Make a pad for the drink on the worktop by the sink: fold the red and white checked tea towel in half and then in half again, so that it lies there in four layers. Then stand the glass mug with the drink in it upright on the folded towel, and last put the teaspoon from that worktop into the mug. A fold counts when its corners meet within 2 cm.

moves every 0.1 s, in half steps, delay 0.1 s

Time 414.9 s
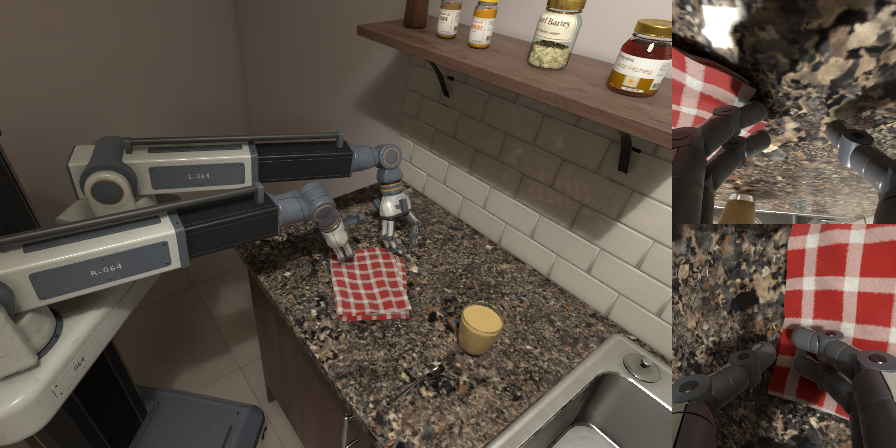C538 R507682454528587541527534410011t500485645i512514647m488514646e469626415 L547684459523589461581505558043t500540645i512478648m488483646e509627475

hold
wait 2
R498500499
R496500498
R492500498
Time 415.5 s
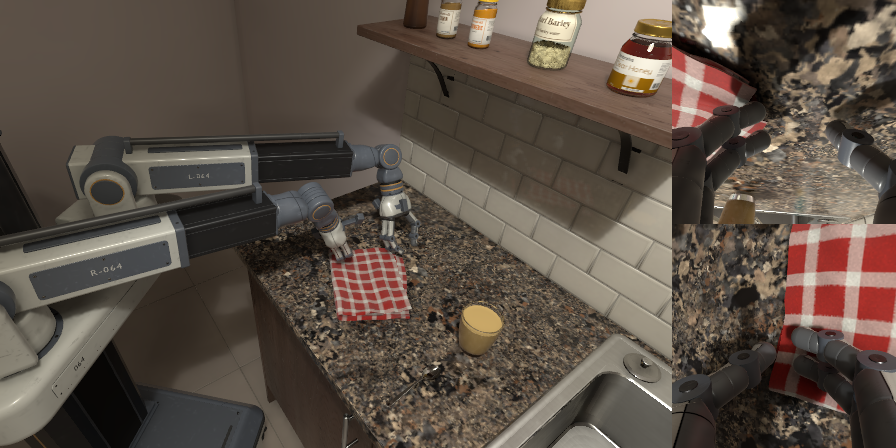C538 R507682454528587541527534410011t500485645i512514647m488514646e469626415 L547684459523589461581505558043t500540645i512478648m488483646e509627475

R489498499
R489498499
R491498500
R491498500
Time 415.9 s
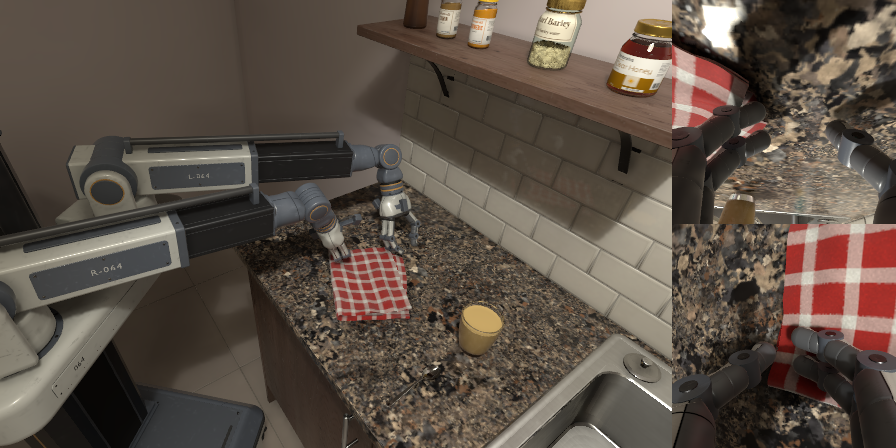C538 R505682454528587541527534410011t500485645i512514647m488514646e467626415 L547684459523589461581505558043t500540645i512478648m488483646e509627475

R489498499
hold
hold
hold
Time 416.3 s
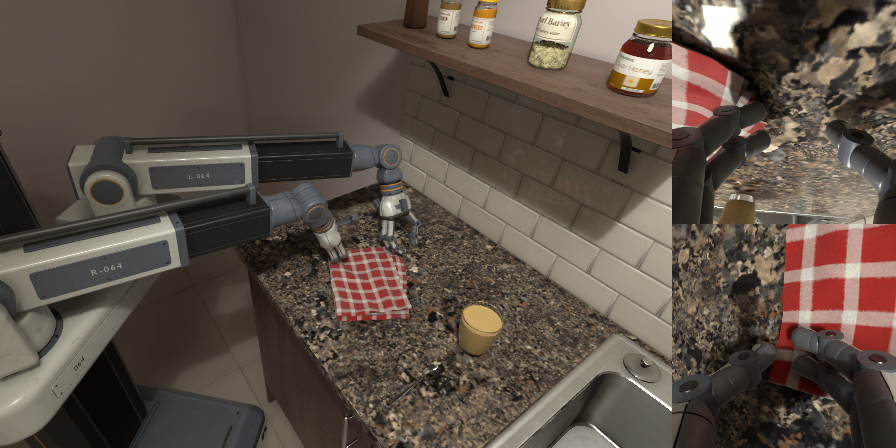C538 R503682454528587541527534410011t500485645i512514647m488514646e466626415 L547684459523589461581505558043t500540645i512478648m488483646e509627475

L498494499
L498486499
L495484502
L489486503
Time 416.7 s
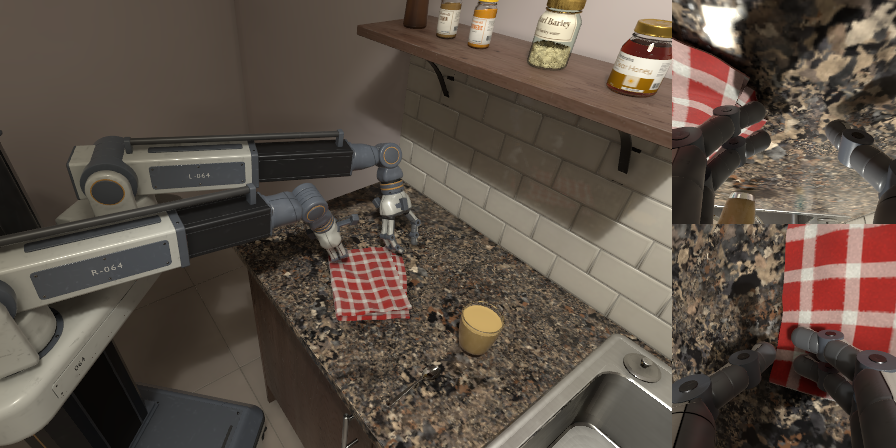C538 R504682454528587541527534410011t500485645i512514647m488514646e466626415 L547683459523589461581504558043t500540645i512478648m488483646e508625475

L489498503
L492508502
L497512501
L498508499
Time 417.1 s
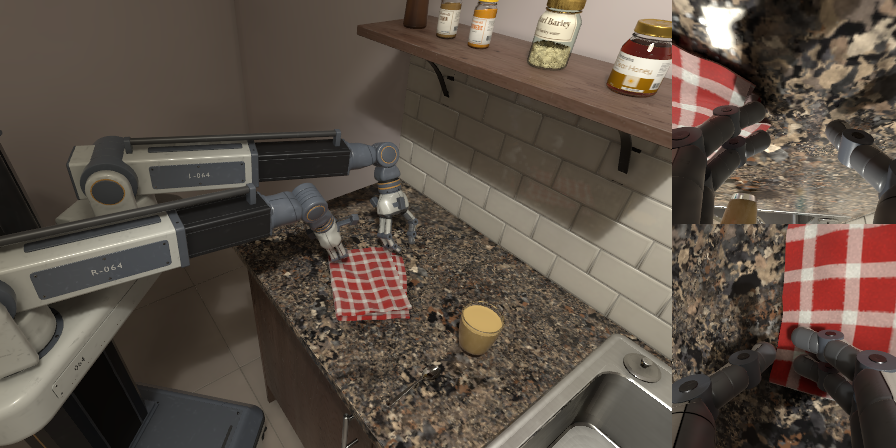C538 R504682454528587541527534410011t500485645i512514647m488514646e466626415 L545684460523589461581504558043t500540645i512478648m488483646e507626476

L498504499
hold
hold
R496500500
R491500500
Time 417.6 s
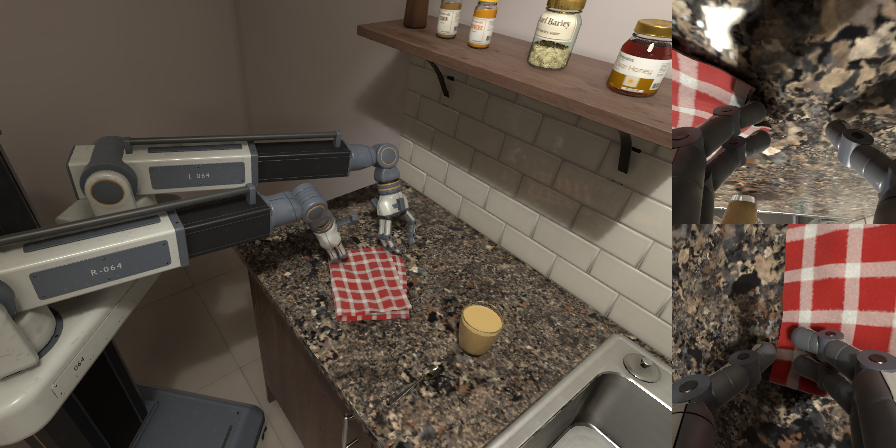C538 R503682454528587541527534410011t500485645i512514647m488514646e466626415 L545684460523589461581505558042t500540645i512479648m488483646e507627476

R489500499
R489498499
R488498500
R488498500
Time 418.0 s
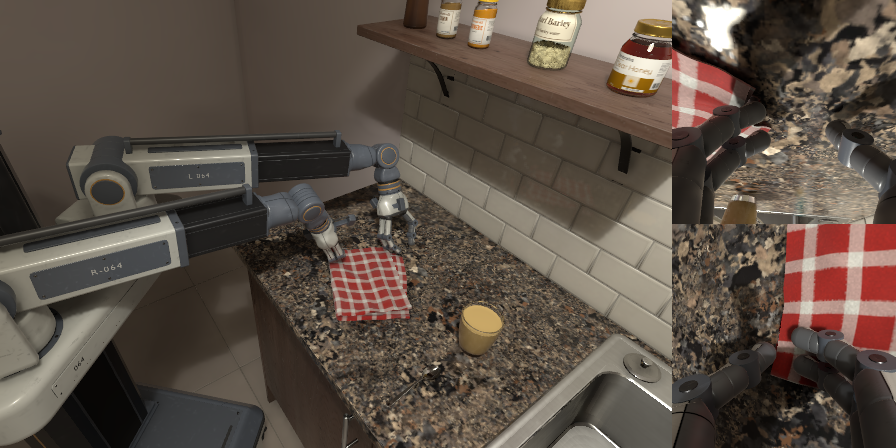C538 R501683454528587541527534410011t500485645i512514647m488514646e464626415 L545684460523589461581505558042t500540645i512478648m488483646e507627476

R492498498
hold
hold
hold
R503486499
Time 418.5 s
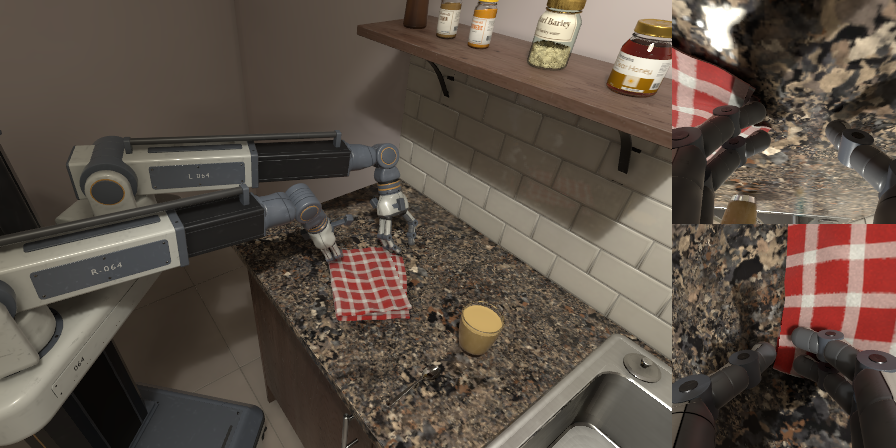C538 R500683454528587541527534410011t500485645i512514647m488514646e463626415 L545684460523589461581505558042t500540645i512478648m488483646e507627476

R507476499
R525480500
R544490499
R556496498
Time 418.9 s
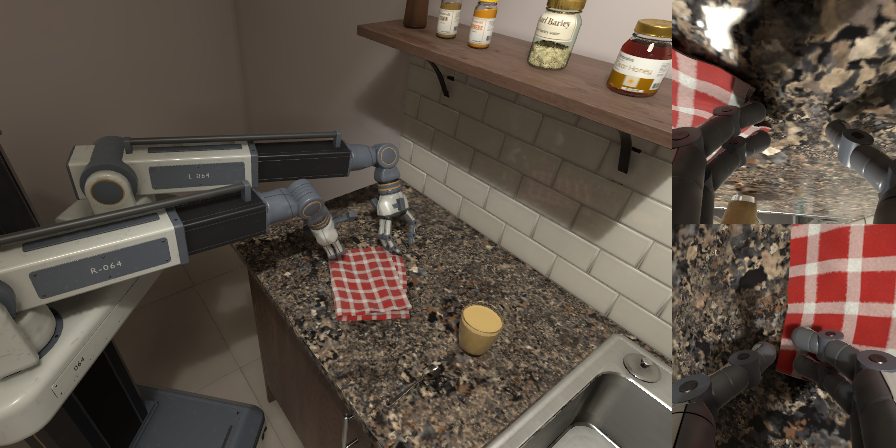C538 R504679454528587541527534410011t500485645i512514647m488514646e468624415 L545684460523589461581505558042t500540645i512478648m488483646e507627476

R559496500
R560496499
R557498499
R541506500
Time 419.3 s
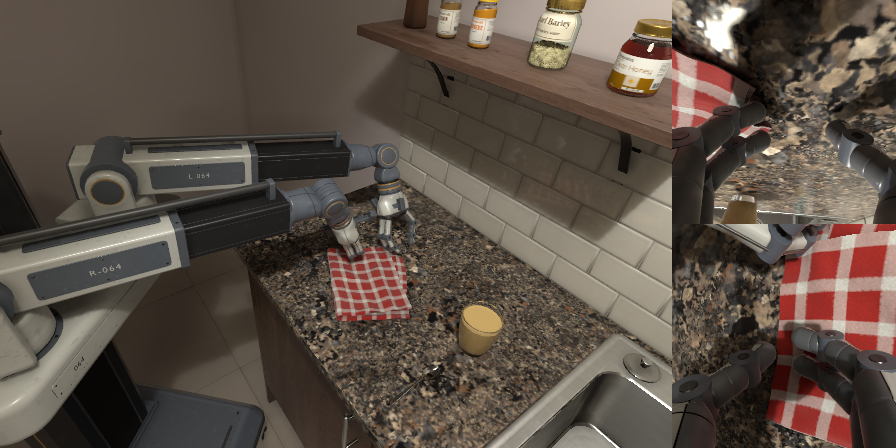C538 R517679454527587541527534410011t500485645i512514647m488514646e480624416 L545684460523589461581505558042t500540645i512478648m488483646e507627476

R525512500
R510514499
R503510499
R494504499
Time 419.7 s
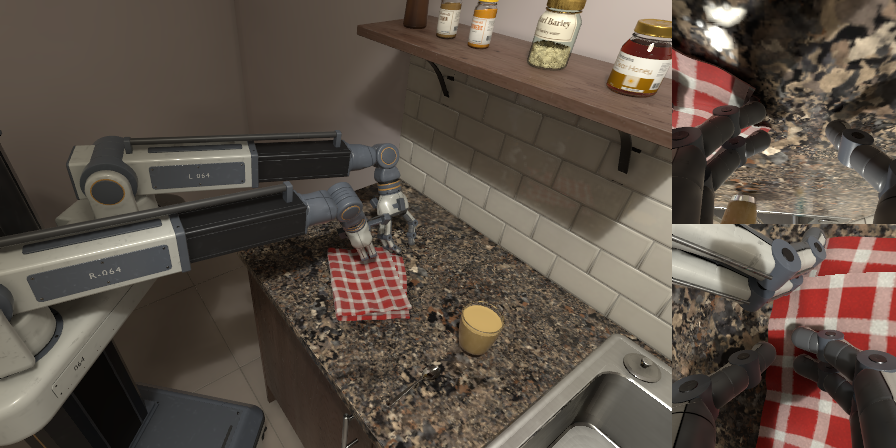C538 R522682454527587541527534410011t500485645i512514647m488514646e484626416 L545684460523589461581505558043t500540645i512478648m488483646e507627476

R489500499
R487498500
R487498500
R489498499
